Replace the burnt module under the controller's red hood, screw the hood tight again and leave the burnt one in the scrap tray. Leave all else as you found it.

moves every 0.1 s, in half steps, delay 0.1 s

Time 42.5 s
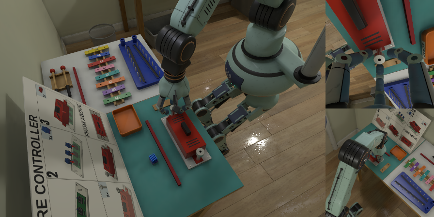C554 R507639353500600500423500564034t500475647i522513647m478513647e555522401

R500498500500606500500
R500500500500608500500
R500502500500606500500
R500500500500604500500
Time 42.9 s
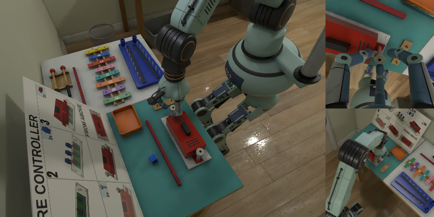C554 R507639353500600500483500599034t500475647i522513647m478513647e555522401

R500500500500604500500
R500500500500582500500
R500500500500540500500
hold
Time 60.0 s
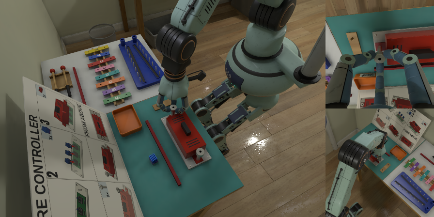C554 R507638353500600500501500400019t500482646i516508647m486509647e555522401

R500496500500406500500
R500498500500406500500t500513494m516492491
R500496500500406500500
R498496499500406500500
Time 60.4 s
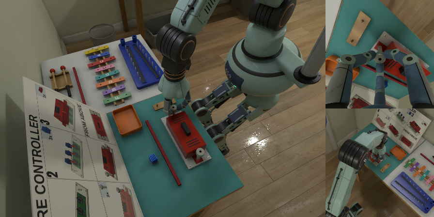C554 R507638353500600500566500425019t500483646i516508647m486509647e555522401

R498496499500406500500
R500496500500408500500
R500496500499406502500
R500496500499406502500
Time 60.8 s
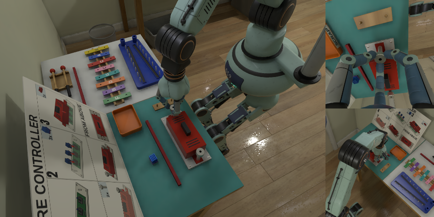C554 R507638353500600500599500486019t500483646i516509647m485509647e555522401

R500496500500406500500i483490490m516490491
R500498500500414500500
R500498500500446500500
R500496500500480500500
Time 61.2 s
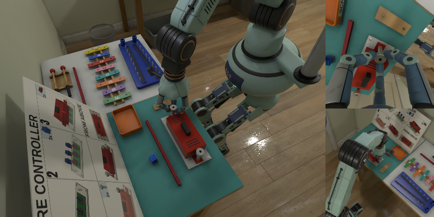C554 R507638353500600500587500549019t500483646i515509646m485509647e555522401

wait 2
Rt500509496i488492493m513493493
Rt500503499i496497498m505498498
Rt500499500i501501500m499501500
Rt500497500i503502500m497501500
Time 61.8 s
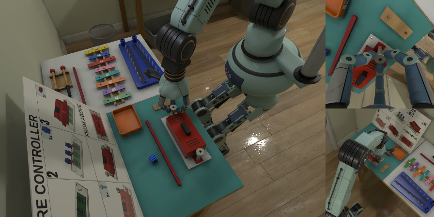C554 R507638353500600500585500552020t500483647i516510647m484509647e555522401

Rt500495500i504502500m496502500
Rt500493500i506503500m494503499
Rt500495500i504502500m496503499
Ri502501500
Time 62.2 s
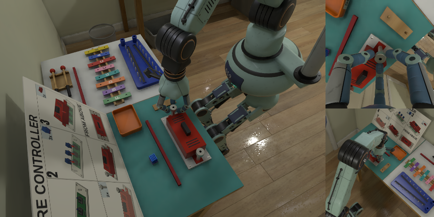C554 R507638353500600500585500552029t500478647i520512647m480511647e555522401

hold
R500502500
R500504500500502500500
R500502500500512500500
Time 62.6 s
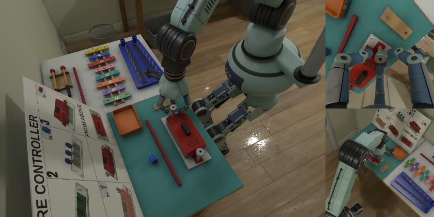C554 R507638353500600500585500552034t500475646i522513647m478513646e555522401

R500502500500524500500
R502500501500538500500
R502500501500552500500
R500500500500566500500
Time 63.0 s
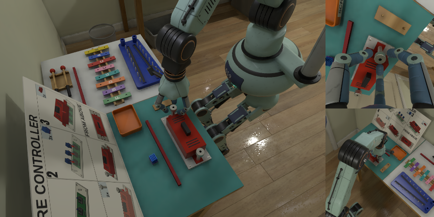C554 R507638353500600500595500531034t500475646i522513647m478513646e555522401

R500500500500578500500
R500500500500592500500
R500500500500600500500
R500500500500606500500
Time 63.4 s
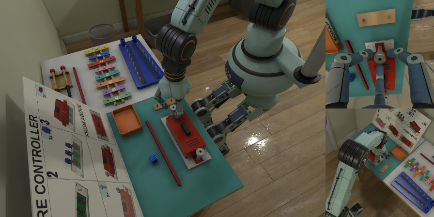C554 R507638353500600500595500470034t500475646i522513647m478513646e555522401

R500500500500606500500
R500500500500604500500
R500500500501606498500
R500500500501606498500
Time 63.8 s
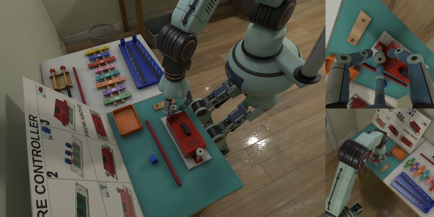C554 R507638353500600500544500410034t500475646i522513647m478513646e555522401

R498500499500606500500
R498500499500606500500
R500500500500608500500
R500500500500606500500
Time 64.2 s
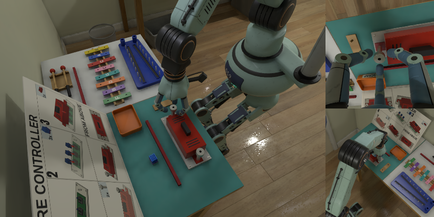C554 R507638353500600500466500406034t500475646i522513647m478513646e555522401

R500500500500606500500
R499500502500606500500
R499500502500606500500
R500500500500606500500
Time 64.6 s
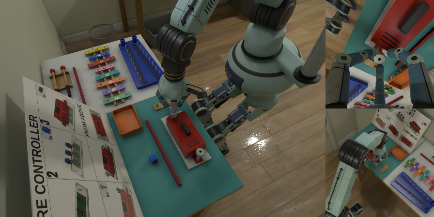C554 R507638353500600500408500460034t500475646i522513647m478513646e555522401

R500500500500606500500
R500500500500608500500
R500500500500606500500
R500500500500606500500
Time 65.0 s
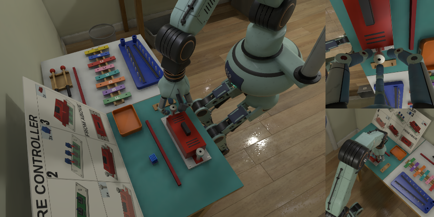C554 R507638353501600500412500547034t500475646i522513647m478513646e555522401

R500500500500606500500
R500500500500604500500
R500500500500604500500
R500500500502608501500
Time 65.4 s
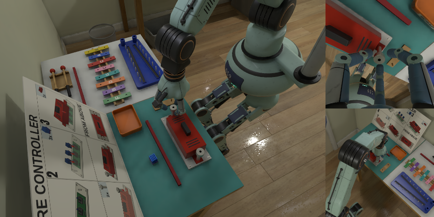C554 R507638353501600500463500593034t500475646i522513647m478513646e555522401

R500500500502608501500
R500500500500606500500
R502500501500598500500
R502500501500562500500
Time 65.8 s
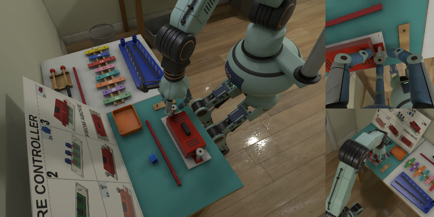C554 R507638353500600500549500587034t500475646i522513647m478513646e555522401

R500500500
hold
hold
Rt500505500i496497500m503498500
hold
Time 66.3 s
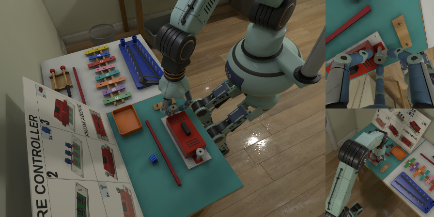C554 R507638353500600500557500582033t500476646i521513647m478513646e555522401

Rt500505500i496497500m504498500
Rt500505500i495497500m504498500
Rt500505500i495497500m504498500
Rt500499500i495497500m504498500
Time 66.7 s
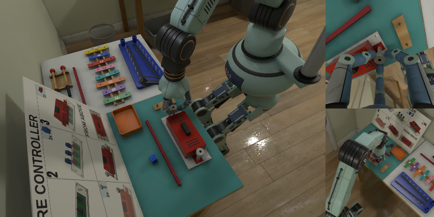C554 R507638353500600500557500582022t500482647i516509647m482511647e555522401

Rt500502499i498499499m501499500
Rt500507497i492496496m507496497
Rt500513495i487493492m512493493
Rt500515493i483491490m516490491
hold
Rt500513494i484491491
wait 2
R500496500
R500494500
R500496500500490500500
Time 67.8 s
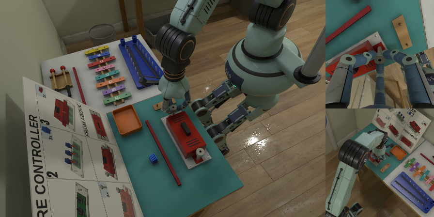C554 R507638353500600500557500582019t500483646i515508646m484510646e555522401

R500496500500476500500
R500496500500460500500
R501496498499448502500
R501496498499434502500
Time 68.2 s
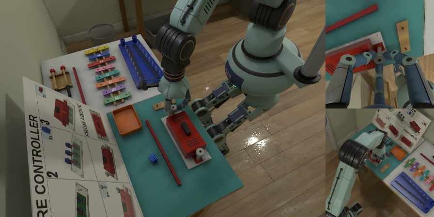C554 R507638353500600500537500593019t500483646i514509646m483509646e555522401

R500496500500422500500i486489491
R500496500500414500500
R500496500500412500500
R500496500500408500500
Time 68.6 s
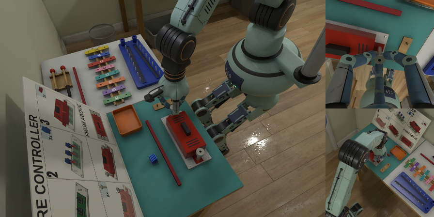C554 R507638353500600500469500595019t500483646i514509646m483509646e555522401

R500496500500408500500i487489491m516493491
R502496501500408500500
R502496501500416500500
R499496502500448500500
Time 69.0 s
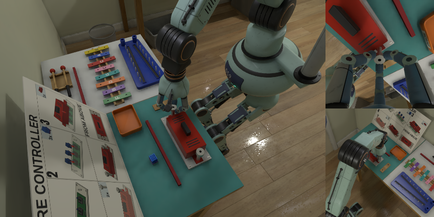C554 R507638352500600500421500561019t500483647i514509646m483509646e555522401

R499496502500482500500
hold
hold
R499496502500488500500
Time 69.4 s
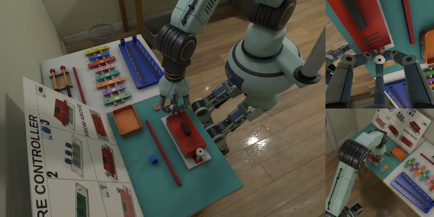C554 R507638353500600500412500548019t500483647i514508646m484509646e555522401

R499496502500476500500
R499496502500462500500
R499496502500448500500
R499496502500434500500
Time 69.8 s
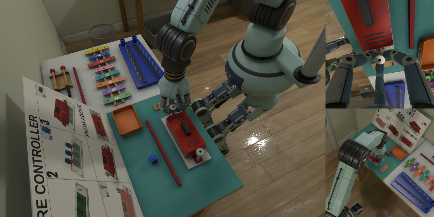C554 R507638353500600500402500521019t500483647i515508646m484509646e555521401

R500500500500424500500
R500502500500414500500
R500500500500408500500
R500500500500406500500
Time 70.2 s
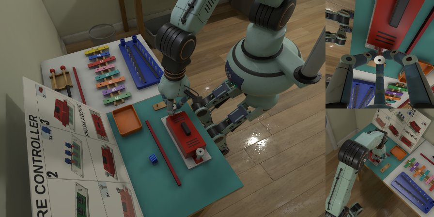C554 R507638353500600500409500459019t500483647i515508646m484510646e555522401

R500500500500406500500
R498500499499406502500
R498500499499406502500
R500500500502406501500
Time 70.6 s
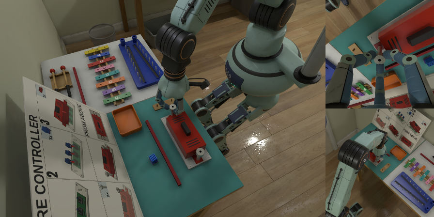C554 R507638353500600500457500410019t500483647i515508646m484510646e555521401

R500500500502406501500
R498500499500406500500
R498498499500406500500
R500498500500406500500
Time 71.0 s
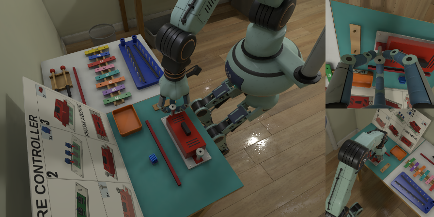C554 R507638353500600500518500402019t500483647i515508646m484510646e555522401

R501500498500406500500
R501500498500408500500t500513493i486491492m514490492
R500500500500408500500
R500500500500406500500
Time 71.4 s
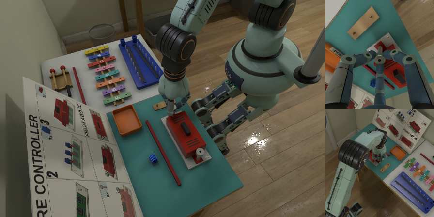C554 R507638353500600500578500437019t500483646i515508646m484510646e555522401

R500500500500406500500
R500500500500406500500
R500500500498406499500
R500500500498408499500
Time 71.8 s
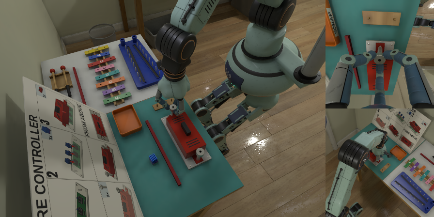C554 R507638353500600500599500513019t500483646i515508646m484509646e555522401

R500500500500414500500
R500500500500446500500
R500500500500480500500
hold
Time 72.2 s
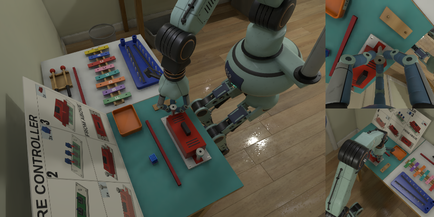C554 R507638353500600500585500552019t500483646i515508646m484509646e555522401

hold
R500498500
R500494500
R500490500
R500488500
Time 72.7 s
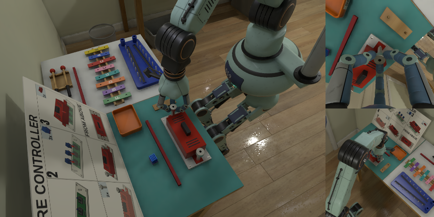C554 R507637353500600500585500552019t500483646i515508646m484509646e556521401

R500488500
R500486500
R500484500
R500486500
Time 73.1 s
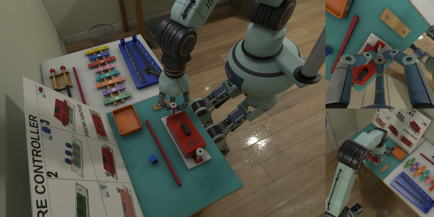C554 R507634353500600500585500552019t500483646i515508646m484509646e557520403

R502490501
R503492499
hold
hold
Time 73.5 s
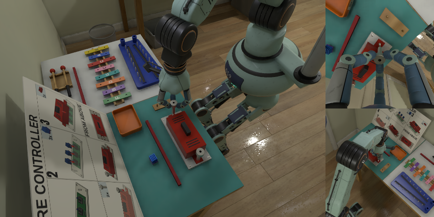C554 R507632353500600500585500552019t500483646i515508646m484509646e558520403

hold
R497500503
R492498507
R486500511
R480502515
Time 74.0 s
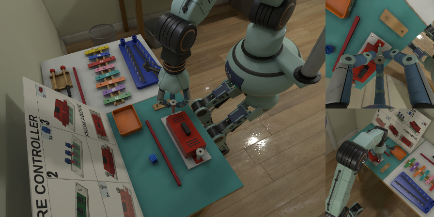C554 R507632353500600500585500552019t500483646i515508646m484509646e557520403

R478502521
R476502524
R472504527
R471508524
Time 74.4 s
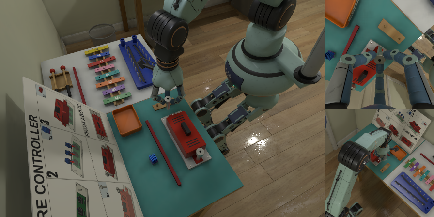C554 R501632358501600500585500552019t500483646i515508646m484509646e555520405

R472508523501502503500
R476508520503502503500
R486504511
R497502503
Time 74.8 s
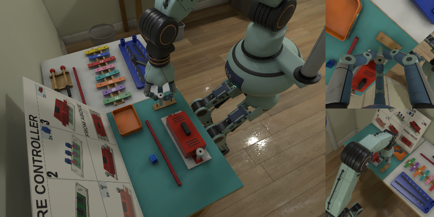C554 R496634363499600501586500551019t500483646i515508646m484509646e553521405

hold
hold
hold
R499500502500504500500
R493504506498520499500
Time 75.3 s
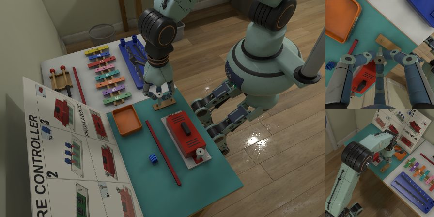C554 R495634363499600501586500550019t500483646i515508646m484509646e553522405

R488508512498540499500
R484510517498550499500
R487508514498540499500
R495504506500520500500
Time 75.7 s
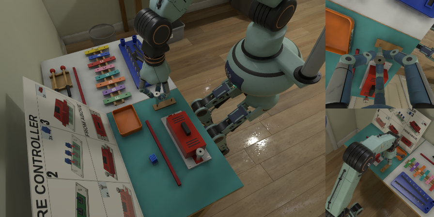C554 R493636366500600500598500522019t500483646i515508646m484509646e551522406

hold
hold
R501502498
R501504498
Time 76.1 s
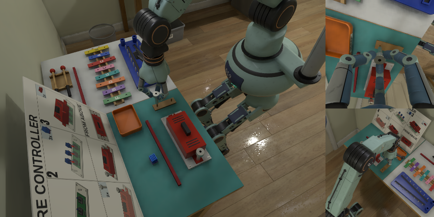C554 R493636366500600500598500519019t500483646i515508646m484509646e551523406

R501504498
R500506500
R500506500
R500504500
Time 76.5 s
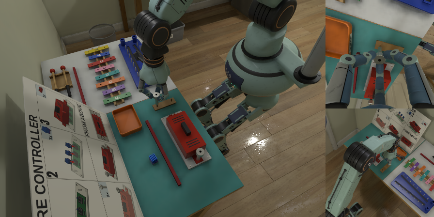C554 R493637366500600500598500519019t500483646i515508646m484509646e550523405

R500504500
R500506500
R500508500
R502510501
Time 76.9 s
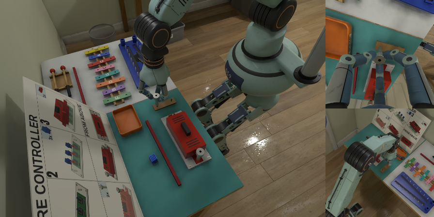C554 R493638366500600500598500519019t500483646i515508646m484509646e550523405

R502510501
R500508500
R500506500
R500506500
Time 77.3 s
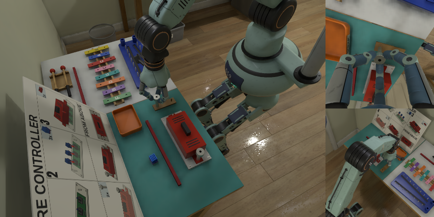C554 R493640366500600500598500519019t500483646i515508646m484509646e549524405

hold
hold
Ri487491493
hold
Rt500510495i490493495m511493494
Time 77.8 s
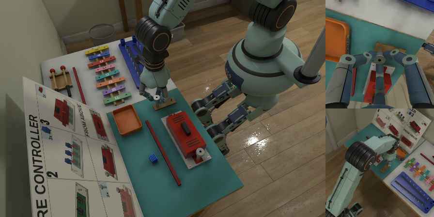C554 R493641366500600500598500519019t500483646i515508646m484509646e549524404

Rt500503498i496497498m504497498
Rt500499500i501500500m499501500
Rt500497500i503502500m497502500
Rt500495500i504502500m496503500
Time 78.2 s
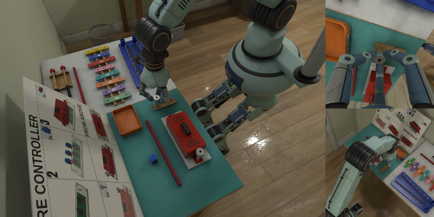C554 R493641366500600500598500519022t500481646i516509647m483510646e549524404

Rt500491500i509505500m492505500
Ri507504500m494503500
hold
hold
